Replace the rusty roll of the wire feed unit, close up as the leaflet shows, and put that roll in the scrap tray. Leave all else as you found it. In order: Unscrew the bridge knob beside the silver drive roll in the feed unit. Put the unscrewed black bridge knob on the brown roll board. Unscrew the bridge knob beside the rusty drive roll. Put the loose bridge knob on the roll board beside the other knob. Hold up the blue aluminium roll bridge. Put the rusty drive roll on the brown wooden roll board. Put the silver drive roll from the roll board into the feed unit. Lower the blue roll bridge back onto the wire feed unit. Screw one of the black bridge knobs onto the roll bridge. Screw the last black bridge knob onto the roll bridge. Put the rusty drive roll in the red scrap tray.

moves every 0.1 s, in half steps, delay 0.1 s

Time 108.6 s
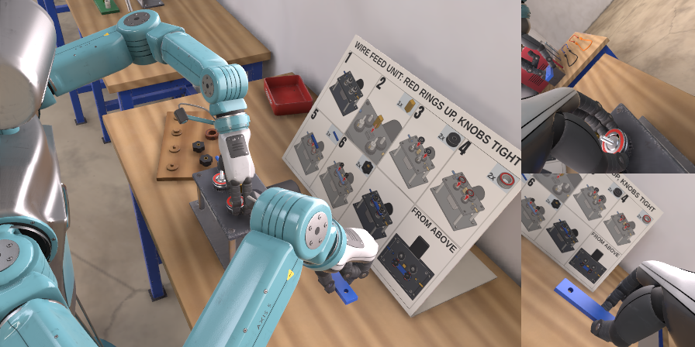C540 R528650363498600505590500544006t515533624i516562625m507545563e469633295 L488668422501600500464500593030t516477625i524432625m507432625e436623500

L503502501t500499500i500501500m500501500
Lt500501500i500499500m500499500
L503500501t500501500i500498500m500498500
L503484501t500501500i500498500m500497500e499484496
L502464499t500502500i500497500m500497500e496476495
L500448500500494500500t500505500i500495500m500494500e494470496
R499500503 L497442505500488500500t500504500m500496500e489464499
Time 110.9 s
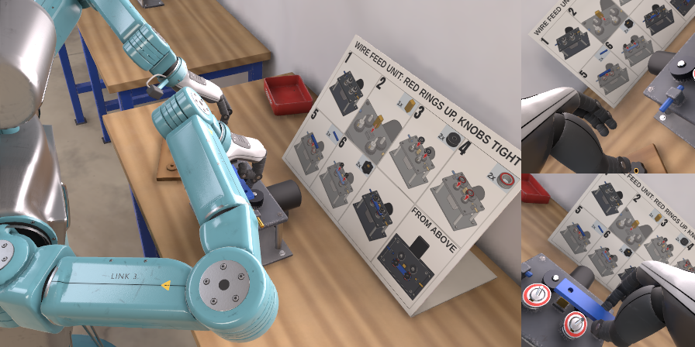C540 R487656424497600506590500543006t515533624i516562625m507545563e493625343 L468668478500600499411500455041t516481625i524426625m507425625e400601522

R491518511 L494572521501442502500
L496570514500448500500
L496556508500462500500
R500500500 L498538501500476500500
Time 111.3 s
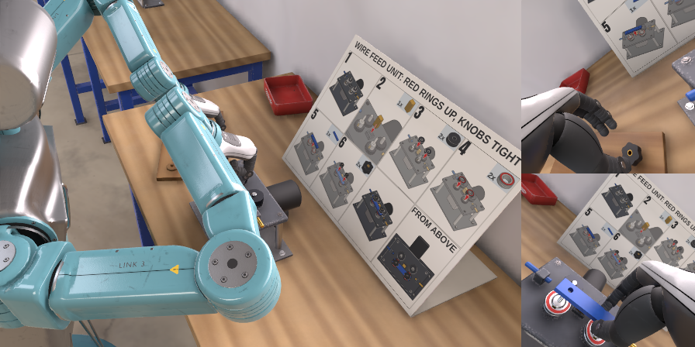C540 R486659426497600506590500543006t515533624i516562625m507545563e493626345 L467681482500600499431499427041t516481625i524426625m507425625e411605518

L500520500500488500500
hold
hold
hold
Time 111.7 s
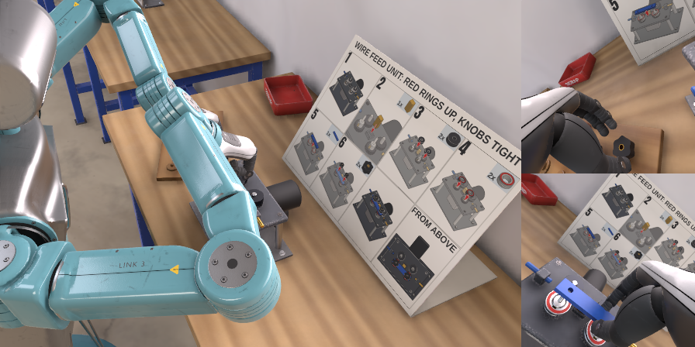C540 R486659426497600506590500543006t515533624i516562625m507545563e493626345 L467685482500600499437499422041t516481625i524426625m507425625e413606518

R500502500499500498500
R496504501499502496500
R494506502500504494500
R498508501
R500508500
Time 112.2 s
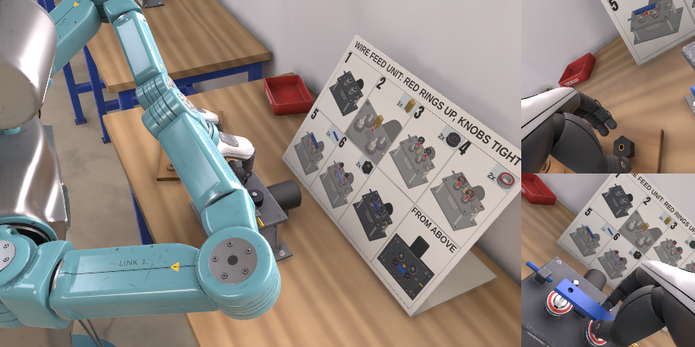C540 R486660426500600506591498542006t515533624i516562625m507545563e493626347 L467684482500600499437499422041t516481625i524426625m507425625e413606518

R500508500
R500506500
R500504500
hold
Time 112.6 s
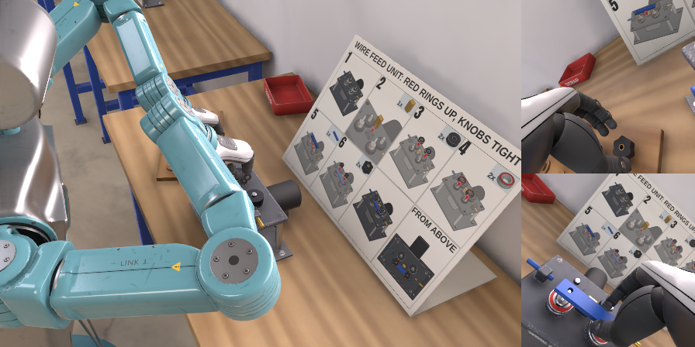C540 R486661426500600506591497542006t515533624i516562625m507545563e493627347 L467684482500600499437499422041t516481625i524426625m507425625e413606518

hold
hold
R500506500 L500512500502498499500t500497500i500502500m499501500
R500514500 L500522500t500493499i499504499m499503499
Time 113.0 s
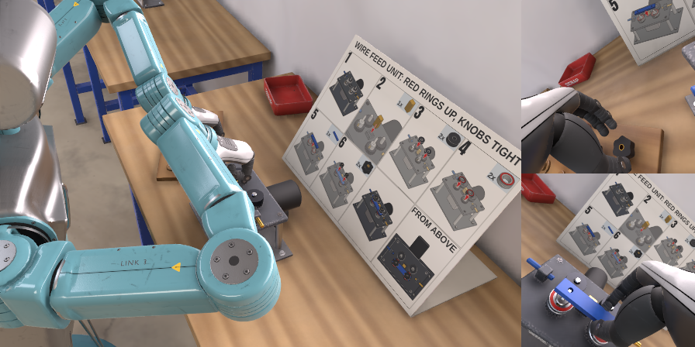C540 R486662426500600506591498542006t515533624i516562625m507545563e493627347 L467686482500600500438500422038t516480624i524427625m506426625e414607517

R500518500 L500526500t499499500i500501500m500501500e511508496
R500518500t502514495i502487496 L500522500t499499500i500502500m500502500e508504497
R500512500t501505499i501496499 L500512500t500497500i500504500m500504500
R502506499t500499500i500501500 L500506500t500496500m500504500
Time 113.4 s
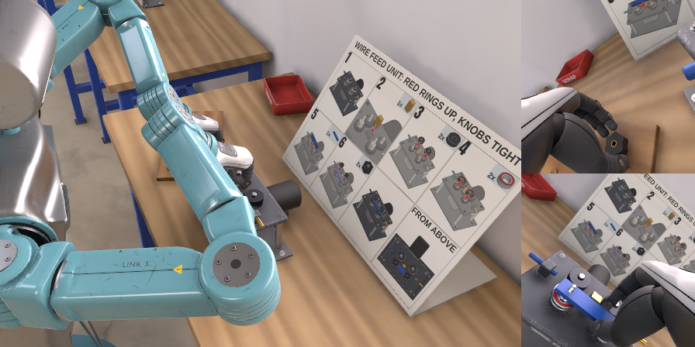C540 R486665426500600506591498542007t516532624i516563625m507545563e493629346 L467690482500600500438500422031t515476624i524431625m506429625e416608517

R500500500t500499500i500501500 Lt500496500i500504500m500504500
R500498500498500501500t500498500i500501500 Lt500496500i500504500m500504500
R500488500t500498500i500502500 Lt500499500i500499500m500504500
R500476500496498499500t500493500i500505500m500500502 Li500499500m500499500
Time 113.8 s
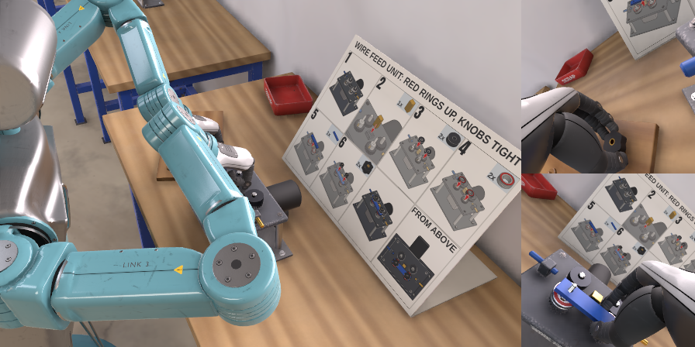C540 R486664426500600505591498542010t515530624i516565625m507545563e493628347 L467690482500600500438500422026t515474625i524433625m506433625e416608517

R498466501494496500500t500493500i500506500m500499506 Lt501493498i500503499m500502499
R499464503494498500500t500495500i500504500 Lt501486497i499507499m500505498
R501466502496498499500m500500506e494470508 Lt500492498i499505499m500504499
R500474500496498499500i499500500m500500506 Lt500491498i499505499m500505499
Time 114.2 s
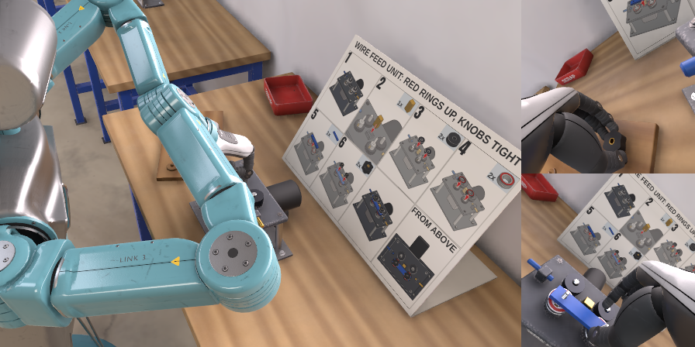C540 R486656426500600501590500544018t515524624i516570625m507544570e493623349 L467690482500600500438500422024t515472624i524433625m506432625e416608517

R500484500 Lt501489497i499506498m500506498
Li499507498
R500500500 Lt502487497m500507498
hold
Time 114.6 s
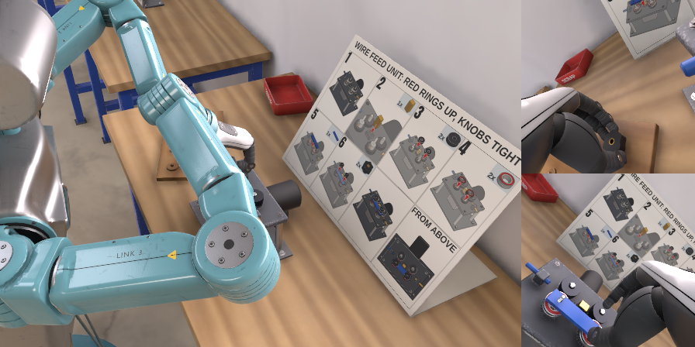C540 R486655426500600500590500544018t515523624i515570625m507544574e492621349 L467690482500600500438500422024t515472624i524433625m506433625e416608517

R501498497
R507486489
R516474478 L500496500
R534476451 L500480500
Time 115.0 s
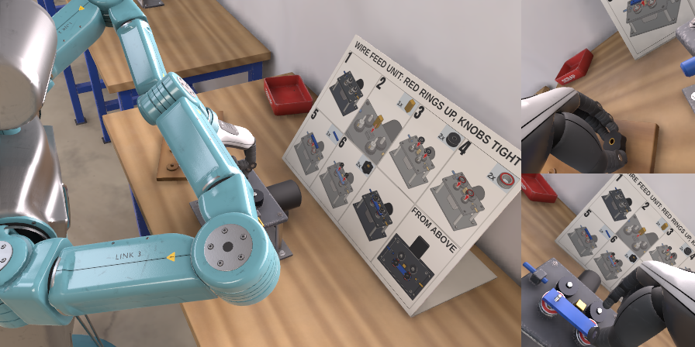C540 R487652424500600500590500544018t515523624i515570625m507544574e492621346 L467690482500600500438500422024t515472624i524433625m507433625e416608517

R550484427 L499458498
R558494414 L502430493
R559498411 L504410486e475450487
R558500409 L510404473
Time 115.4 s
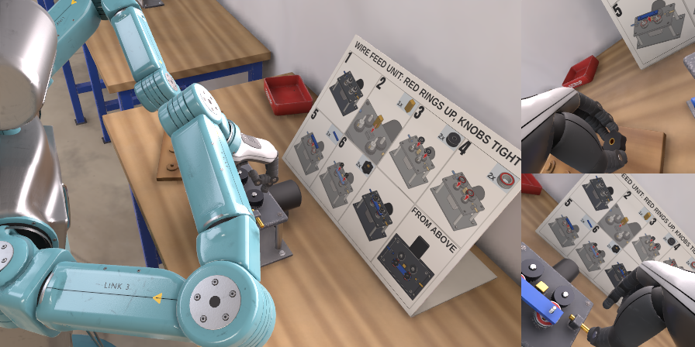C540 R499650407500600500590500544018t515523624i515570625m507544574e489625327 L467676481500600500438500422024t515472624i524433625m507433625e411601516

R560500408 L515406457
R561500410 L522418440
R561500410e456514424 L527432428
R560500408e455510433 L531450414
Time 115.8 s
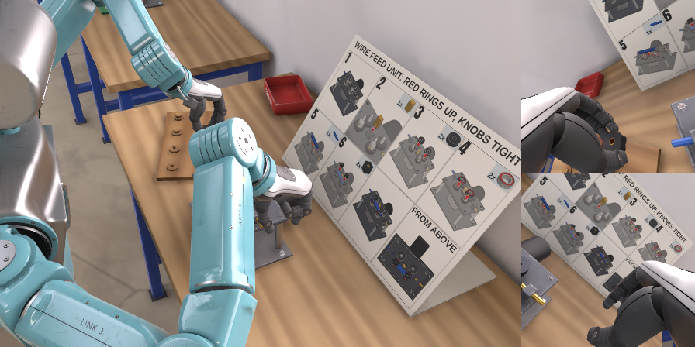C540 R512650388500600500590500544018t515523624i515570625m507544574e481629309 L471658469500600500438500422024t515472624i524433625m507433625e414592506

R560498408 L533466407
R560500413 L535482402t501485495i499508498m499507497e548484415
R555500419499500498500 L536492400t501483495i499509498m499508497e548492408
R542500436 L534496400t501482495m500509497e546502409
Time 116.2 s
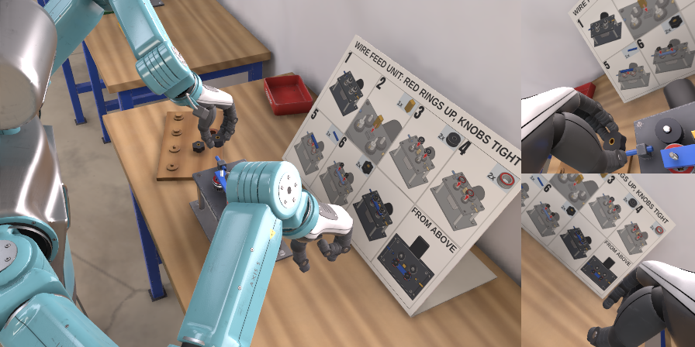C540 R524650369500600500590500544018t515523624i515570625m507544574e472631298 L479653448500600500438500422023t515472624i524433625m506434625e424589488

R529500455 L535502402i499510498
R516500478 L536504404t502482495e550534420
L533506409e551554432
L524514433e543554450
